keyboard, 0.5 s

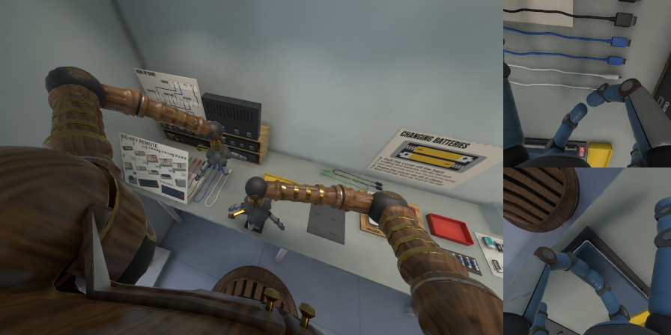R 18 788 304, 0 100 -1, 34 0 94, 1, tips 0 -11 161, 132 0 169, 0 10 161, -132 0 168. L -166 760 578, 0 100 -1, -50 1 87, 7, tips 0 13 163, 146 0 158, 0 -13 163, -146 0 158. Base. Head 20 52. Camera 839, 0 79 62, 100 0 0

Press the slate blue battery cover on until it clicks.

R> r22 z22 thumb 0 -13 1 index 12 0 -9 middle 0 13 2 ring -12 0 -10
